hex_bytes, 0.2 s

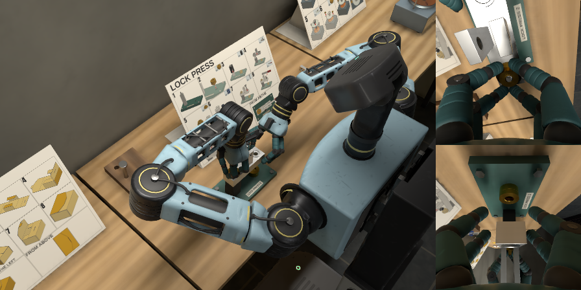R 125 1063 831, -43 77 -47, 74 0 -68, 51, tips 19 -33 131, 19 34 131, -19 34 131, -19 -34 131. L 42 1025 741, 0 100 1, 50 1 -86, 6, tips 24 8 129, 19 -14 130, -19 -7 129, -19 9 130. Base. Camera 1156, 0 78 63, 100 0 0

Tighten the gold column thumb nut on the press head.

80080080080080080089F8008008008008008008008008008008008008068018017FB7F8812FFF800800800800800800800800800800800800800800800
